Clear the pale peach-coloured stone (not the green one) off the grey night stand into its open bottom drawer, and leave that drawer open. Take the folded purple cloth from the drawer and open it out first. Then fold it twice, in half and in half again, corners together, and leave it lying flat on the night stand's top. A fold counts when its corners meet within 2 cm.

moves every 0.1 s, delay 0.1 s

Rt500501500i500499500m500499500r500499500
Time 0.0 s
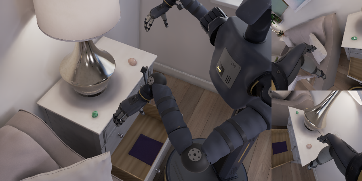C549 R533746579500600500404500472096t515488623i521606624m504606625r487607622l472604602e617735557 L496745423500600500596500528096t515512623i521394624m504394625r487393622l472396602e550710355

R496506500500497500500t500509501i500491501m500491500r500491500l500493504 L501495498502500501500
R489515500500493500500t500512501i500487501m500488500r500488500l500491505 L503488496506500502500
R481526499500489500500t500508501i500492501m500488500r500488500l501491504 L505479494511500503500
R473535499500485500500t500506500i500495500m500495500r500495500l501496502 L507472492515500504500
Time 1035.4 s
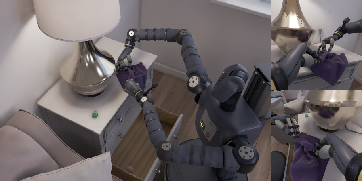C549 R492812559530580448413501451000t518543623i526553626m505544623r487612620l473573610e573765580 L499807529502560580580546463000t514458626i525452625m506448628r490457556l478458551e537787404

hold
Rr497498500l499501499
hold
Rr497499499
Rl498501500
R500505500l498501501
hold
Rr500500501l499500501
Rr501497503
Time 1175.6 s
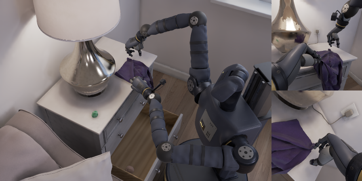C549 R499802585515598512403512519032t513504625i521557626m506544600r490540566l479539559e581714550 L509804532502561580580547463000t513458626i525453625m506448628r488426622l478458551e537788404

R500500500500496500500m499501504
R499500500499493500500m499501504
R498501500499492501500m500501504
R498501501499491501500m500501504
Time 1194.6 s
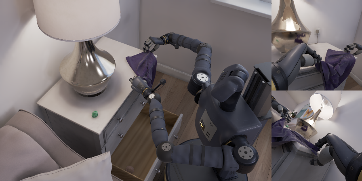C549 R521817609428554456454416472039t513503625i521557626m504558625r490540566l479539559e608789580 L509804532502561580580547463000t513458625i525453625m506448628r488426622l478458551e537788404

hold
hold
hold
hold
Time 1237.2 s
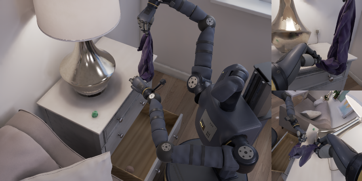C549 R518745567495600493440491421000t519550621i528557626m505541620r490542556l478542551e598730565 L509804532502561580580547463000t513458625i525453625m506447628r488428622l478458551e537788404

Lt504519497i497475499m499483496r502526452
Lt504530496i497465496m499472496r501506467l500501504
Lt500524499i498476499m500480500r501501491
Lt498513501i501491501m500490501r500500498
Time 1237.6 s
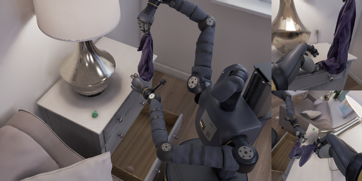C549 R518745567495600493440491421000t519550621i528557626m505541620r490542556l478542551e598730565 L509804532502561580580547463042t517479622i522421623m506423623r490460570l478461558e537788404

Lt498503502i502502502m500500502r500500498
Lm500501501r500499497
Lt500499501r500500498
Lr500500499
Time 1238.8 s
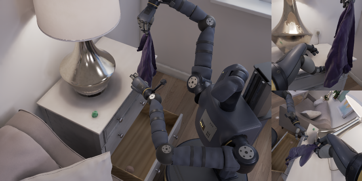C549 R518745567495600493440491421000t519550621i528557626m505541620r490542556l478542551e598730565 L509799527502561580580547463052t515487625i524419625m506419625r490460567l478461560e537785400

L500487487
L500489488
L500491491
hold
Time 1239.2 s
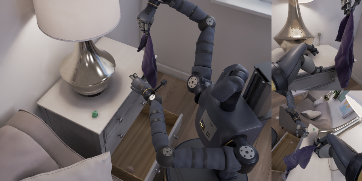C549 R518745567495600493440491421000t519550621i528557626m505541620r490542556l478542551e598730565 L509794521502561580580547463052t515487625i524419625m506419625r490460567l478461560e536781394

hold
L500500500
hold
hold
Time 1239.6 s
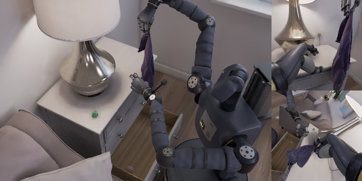C549 R518745567495600493440491421000t519550621i528557626m505541620r490542556l478542551e598730565 L509793521502561580580547463052t515487625i524419625m506419625r490460567l478461560e536779393

hold
hold
hold
hold
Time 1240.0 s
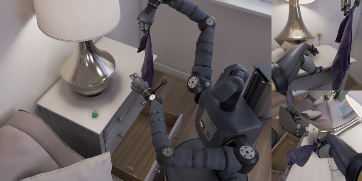C549 R518745567495600493440491421000t519550621i528557626m505541620r490542556l478542551e598730565 L509793521502561580580547463052t515487625i524419625m506419625r490460567l478461560e536779393

hold
hold
hold
hold
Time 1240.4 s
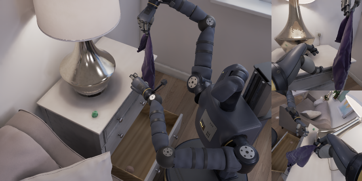C549 R518745567495600493440491421000t519550621i528557626m505541620r490542556l478542551e598730565 L509793521502561580580547463052t515487625i524419625m506419625r490460567l478461560e536779393

hold
hold
hold
hold
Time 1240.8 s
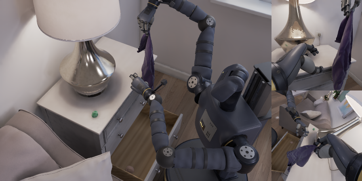C549 R518745567495600493440491421000t519550621i528557626m505541620r490542556l478542551e598730565 L509793521502561580580547463052t515487625i524419625m506419625r490460567l478461560e536779393

hold
hold
hold
hold
hold
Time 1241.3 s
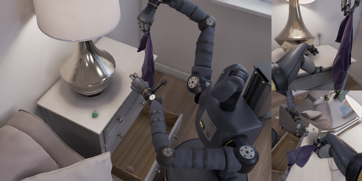C549 R518745567495600493440491421000t519550621i528557626m505541620r490542556l478542551e598730565 L509793521502561580580547463052t515487625i524419625m506419625r490460567l478461560e536779393

hold
hold
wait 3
R501492498501498500500 L501497496503500497500e499501495
R502485496501495500500 L501494492505500495500
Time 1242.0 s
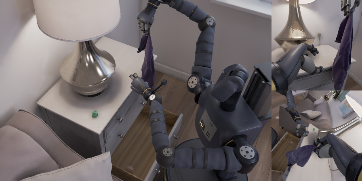C549 R518745567495600493440491421000t519550621i528557626m505541620r490542556l478542551e598730565 L509793521502561580580547463052t515487625i524419625m506419625r490460567l478461560e536779393

R503481495500494500500 L501492489507500494500
R503480495500494500500 L502491489508500493500
R502480495500494500500 L502491490507500492500
R502480494500493500500 L503491490507500492500
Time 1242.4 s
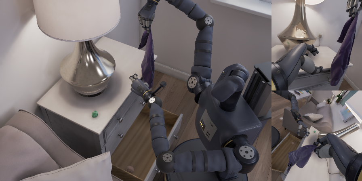C549 R519738565495600493447492416000t519550621i528557626m505541620r490542556l478542551e595727564 L510790517507552585584543467052t515487625i524419625m506419625r490460567l478461560e536783388

R503481492500493500500 L502492489508500492500e501507489
R503483490500493499500 L502492489508500492500e501502489
R503485489500493499500 L502491489508500492500e502502487
R503487488500493500500 L503490490508500493500e502503488
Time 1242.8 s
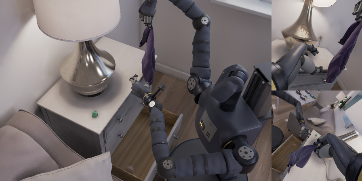C549 R520730562496600493456492411000t519550621i528557626m505541620r490542556l478542551e589725561 L511786512512541590589535472052t515487625i524419625m506419625r490460567l478461560e537786383

R504490486500492500500 L502492490507500493500e502504488
R503491484500492500500 L502492490507500492500e502504489
R503493483500493500500e497500500 L501491489508500492500e502507490
R504495482499493500500e497504504 L503491490508500493500
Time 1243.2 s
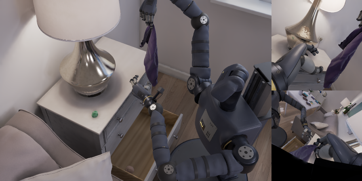C549 R521725556497600493466492406000t519550621i528557626m505541620r490542556l478542551e587722559 L512781508516529594593527476052t515487625i524419625m506419625r490460567l478461560e538788379

R503495482499493500500e497502502 L503492490508500493500
R503495483500493500500 L503492490508500492500e504518495
R503496483500493500500 L502492490507500492500e504517496
R503496484500494500500 L502491489507500492500
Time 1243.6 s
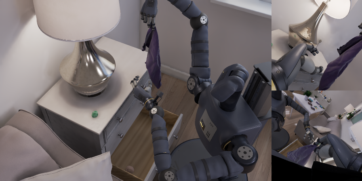C549 R522722548498600492477492403000t519550621i528557626m505541620r490542556l478542551e586722559 L513777504519515597596519479052t515487625i524419625m506419625r490460567l478461560e539794375

R502497488500496499500 L502491490508500493500
R502498491499497500500 L503492491508500493500
R501499496499498500500 L503493492507500494500
L502495494505500495500
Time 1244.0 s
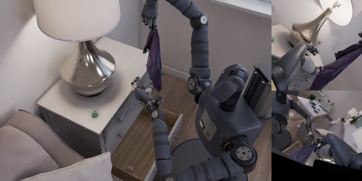C549 R523721542499600492484492402000t519550621i528557626m505541620r490542556l478542551e585721558 L514773499519501598598510480052t515487625i524419625m506419625r490460567l478461560e541802373

R500500500 L501497497
hold
hold
hold
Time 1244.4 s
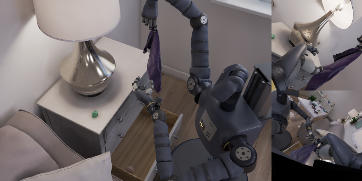C549 R524721542499600491485491402000t519550621i528557626m505541620r490542556l478542551e585721558 L515771498519496598598507481052t515487625i524419625m506419625r490460567l478461560e542804373

hold
L500500499
hold
hold
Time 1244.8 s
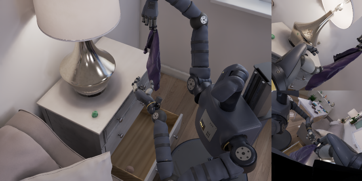C549 R524721542499600491484491402000t519550621i528557626m505541620r490542556l478542551e585721558 L515771498519496598598507481052t515487625i524419625m506419625r490460567l478461560e542804373

hold
hold
hold
hold
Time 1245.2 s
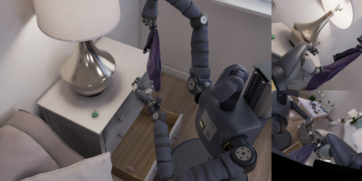C549 R524721542499600491484491402000t519550621i528557626m505541620r490542556l478542551e585721558 L515771498519496598598507481052t515487625i524419625m506419625r490460567l478461560e542804373

hold
hold
hold
hold
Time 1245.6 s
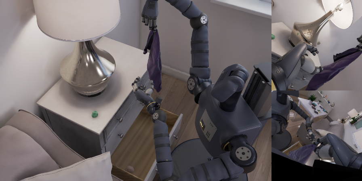C549 R524721542499600491484491402000t519550621i528557626m505541620r490542556l478542551e585721558 L515771498519496598598507481052t515487625i524419625m506419625r490460567l478461560e542804373

hold
hold
hold
hold
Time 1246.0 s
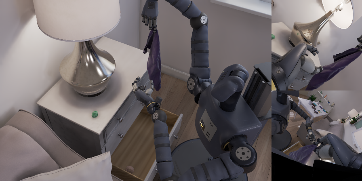C549 R524721542499600491484491402000t519550621i528557626m505541620r490542556l478542551e585721558 L515771498519496598598507481052t515487625i524419625m506419625r490460567l478461560e542804373

hold
hold
hold
hold
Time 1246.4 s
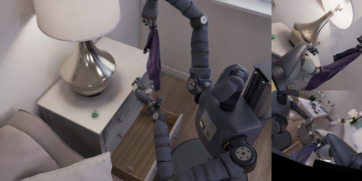C549 R524721542499600491484491402000t519550621i528557626m505541620r490542556l478542551e585721558 L515771498519496598598507481052t515487625i524419625m506419625r490460567l478461560e542804373

hold
hold
hold
hold
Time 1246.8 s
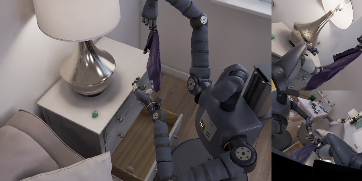C549 R524721542499600491484491402000t519550621i528557626m505541620r490542556l478542551e585721558 L515771498519496598598507481052t515487625i524419625m506419625r490460567l478461560e542804373

hold
hold
hold
hold
hold
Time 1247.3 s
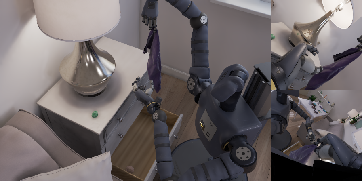C549 R524721542499600491484491402000t519550621i528557626m505541620r490542556l478542551e585721558 L515771498519496598598507481052t515487625i524419625m506419625r490460567l478461560e542804373

hold
hold
hold
hold
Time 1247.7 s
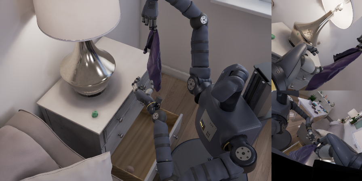C549 R524721542499600491484491402000t519550621i528557626m505541620r490542556l478542551e585721558 L515771498519496598598507481052t515487625i524419625m506419625r490460567l478461560e542804373

hold
hold
hold
hold
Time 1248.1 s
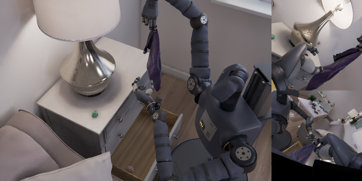C549 R524721542499600491484491402000t519550621i528557626m505541620r490542556l478542551e585721558 L515771498519496598598507481052t515487625i524419625m506419625r490460567l478461560e542804373

hold
hold
hold
hold
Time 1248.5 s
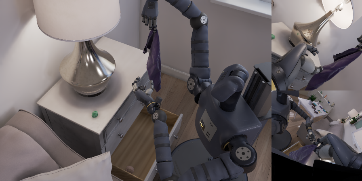C549 R524721542499600491484491402000t519550621i528557626m505541620r490542556l478542551e585721558 L515771498519496598598507481052t515487625i524419625m506419625r490460567l478461560e542804373

hold
hold
hold
hold
hold
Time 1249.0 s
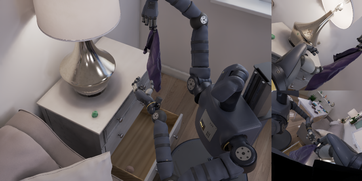C549 R524721542499600491484491402000t519550621i528557626m505541620r490542556l478542551e585721558 L515771498519496598598507481052t515487625i524419625m506419625r490460567l478461560e542804373

hold
hold
hold
hold
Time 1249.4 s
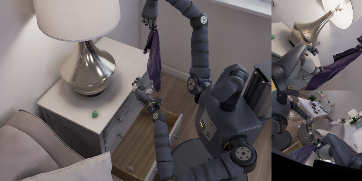C549 R524721542499600491484491402000t519550621i528557626m505541620r490542556l478542551e585721558 L515771498519496598598507481052t515487625i524419625m506419625r490460567l478461560e542804373

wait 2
L500500500
hold
Re503496501 Le501499500
Re506494503 Le502498500
Re506493505 L500501500e504498500
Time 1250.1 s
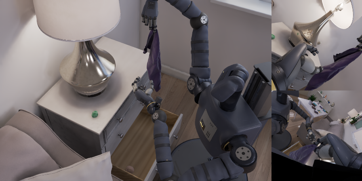C549 R523721542499600491484491402000t519550621i528557626m505541620r490542556l478542551e586721558 L515771498519496598598507481052t515487625i524419625m506419625r490460567l478461560e542804373

R500501500e507494507 Le504499500
Re507493508 Le505498500
Re507492508 Le506497500
Re508491508 Le507496500
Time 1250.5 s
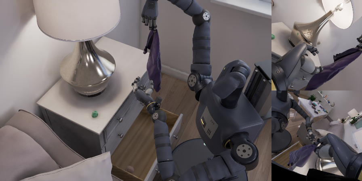C549 R523721542499600491484491402000t519550621i528557626m505541620r490542556l478542551e588717561 L514771498519496598598507481052t515487625i524419625m506419625r490460567l478461560e544803373

Re508490509 Le507496500
Re507490509 Le508495500
Re507490508 Le508495500
Re506490508 Le508495500
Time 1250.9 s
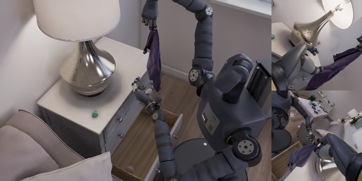C549 R523721542499600491485491402000t519550621i528557626m505541620r490542556l478542551e592713565 L514771498519496598598507481052t515487625i524419625m506419625r490460567l478461560e547801373

Re506491507 Le508494500
R501499500e505491506 Le508494500
Re505491505 L500500500e507494500
Re504492504 Le506495500
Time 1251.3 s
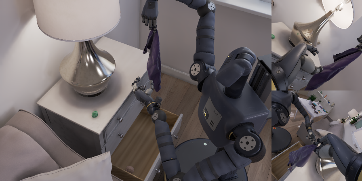C549 R524721542499600491484491402000t519550621i528557626m505541620r490542556l478542551e594709568 L514771498519496598598507481052t515487625i524419625m506419625r490460567l478461560e551799373

Re503493504 Le505496500
R500499499e502495503 Le504496500
Re501496502 L500499500
R500499500
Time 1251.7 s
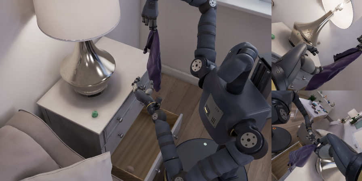C549 R524721542499600491485491402000t519550621i528557626m505541620r490542556l478542551e596706570 L515771498519496598598507481052t515487625i524419625m506419625r490460567l478461560e553796373

hold
hold
hold
hold
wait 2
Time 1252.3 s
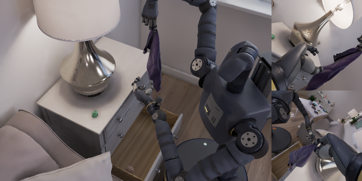C549 R524721542499600491484491402000t519550621i528557626m505541620r490542556l478542551e596705570 L515771498519496598598507481052t515487625i524419625m506419625r490460567l478461560e553796373

R500498499 L500497501501500500500t500497500i500503500m500503500
R500497497 L499494503502500499500t500495500i500505500m500505500
R499495495 L498490505502501499500m500505500
R498493493 L497486508503501499500t500496500i500505500m500505500
R497490490 L496481511504501499500i500501501m500501500
